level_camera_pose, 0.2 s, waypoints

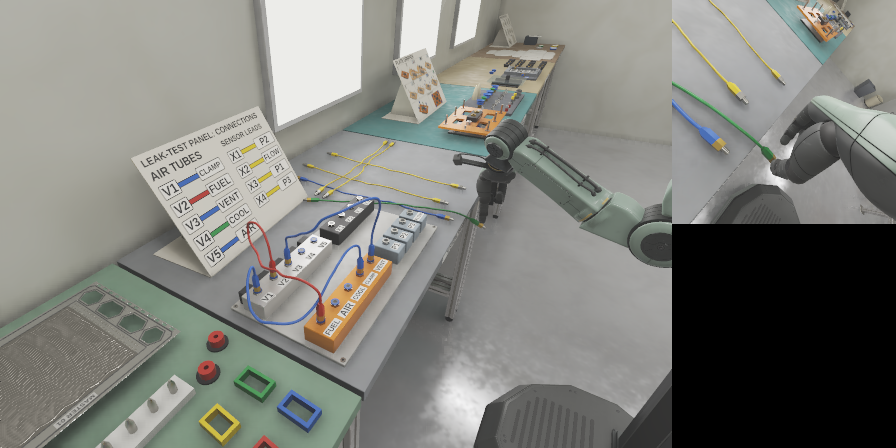R 399 541 877, 0 99 -14, 38 13 92, 16, tips 19 31 149, 20 81 150, 8 52 89, -13 48 80. Base. Camera 1410, -1 55 84, 100 2 0
R600635469500599486538513592016t500500500i500500500m500500500r500500500 B500500500

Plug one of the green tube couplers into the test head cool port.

R597637469500600498541502591017i499500500
